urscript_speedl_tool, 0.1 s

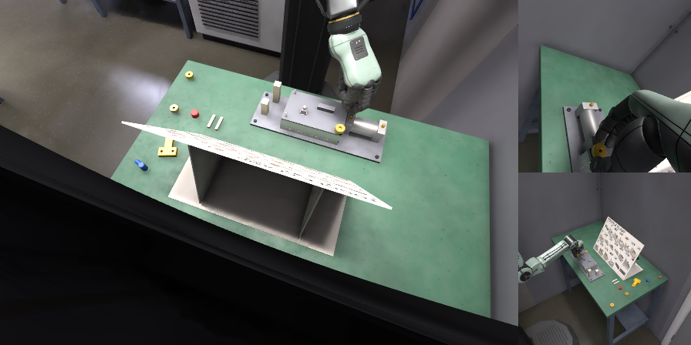R 221 498 423, 1 100 -3, 46 -3 -89, 24, tips 20 35 148, 31 78 150, 8 78 150, -13 49 80. Base. Camera 1405, -1 92 40, 100 1 0

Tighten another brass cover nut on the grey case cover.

speedl(in_tool([0.000, 0.000, 0.000, -0.01, 0.05, -0.70]), a=5)
rq_move(202)
set_thumb([0.000, 0.000, 0.000])
set_index([0.000, 0.000, 0.000])
set_middle([0.000, 0.000, 0.000])
set_ring([0.000, 0.000, 0.000])
set_base([0.000, 0.000, 0.00])
